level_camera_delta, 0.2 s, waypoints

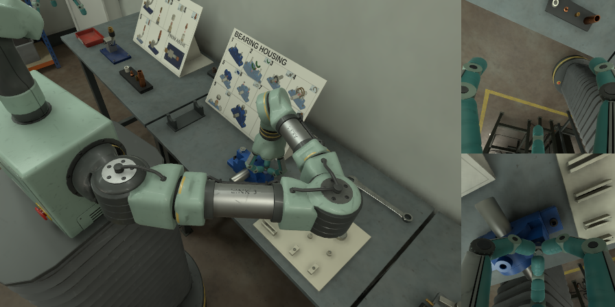R 105 709 568, 0 100 0, -23 0 -97, 11, tips 0 -13 132, 13 7 132, -12 7 132. L -585 468 1065, 0 100 0, 100 0 4, 142, tips 0 82 147, 71 -41 147, -71 -41 147. Base. Camera 792, 0 75 67, 100 0 0

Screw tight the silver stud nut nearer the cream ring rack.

R500501499500517500489t500512491i482491486m517491486 L500500500 B500500500
